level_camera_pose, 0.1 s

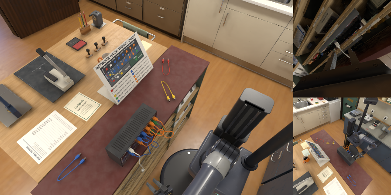R 34 1246 269, -65 34 68, -75 -39 -53, 39. Base. Camera 2005, 0 82 58, 100 0 0
R509811317435534568425461447039 B500500500

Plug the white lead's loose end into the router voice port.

R508812318434537566425463446039
